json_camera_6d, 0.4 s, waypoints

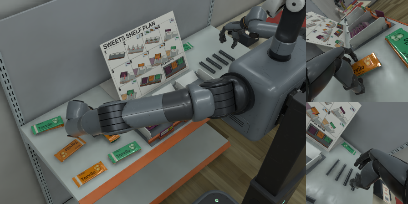R 361 -284 1714, -3 68 73, -66 -56 50, 42, tips 17 17 124, 26 76 125, 6 76 125, -13 40 67. L -206 116 1506, -3 68 73, -65 54 -54, 34, tips 17 -12 112, 27 -81 113, 6 -44 75, -13 -40 66. Base. Camera 1194, 3 -69 -73
{"right": {"position": [0.361, -0.284, 1.714], "rotation": [-0.752, 0.463, -0.468, -0.658, -0.564, 0.499], "gripper": 0.042, "thumb": [0.017, 0.017, 0.124], "index": [0.026, 0.076, 0.125], "middle": [0.006, 0.076, 0.125], "ring": [-0.013, 0.040, 0.067]}, "left": {"position": [-0.206, 0.116, 1.506], "rotation": [0.763, 0.488, -0.424, -0.646, 0.541, -0.539], "gripper": 0.034, "thumb": [0.017, -0.012, 0.112], "index": [0.027, -0.081, 0.113], "middle": [0.006, -0.044, 0.075], "ring": [-0.013, -0.040, 0.066]}, "base": [0.000, 0.000, 0.000]}

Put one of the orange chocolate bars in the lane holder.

{"right": {"position": [0.360, -0.285, 1.714], "rotation": [-0.752, 0.463, -0.468, -0.658, -0.563, 0.499], "gripper": 0.042, "thumb": [0.017, 0.017, 0.124], "index": [0.027, 0.076, 0.125], "middle": [0.006, 0.075, 0.124], "ring": [-0.013, 0.040, 0.066]}, "left": {"position": [-0.206, 0.118, 1.507], "rotation": [0.771, 0.482, -0.416, -0.636, 0.553, -0.539], "gripper": 0.025, "thumb": [0.017, -0.018, 0.110], "index": [0.027, -0.079, 0.112], "middle": [0.006, -0.044, 0.074], "ring": [-0.013, -0.040, 0.067]}, "base": [0.000, 0.000, 0.000]}
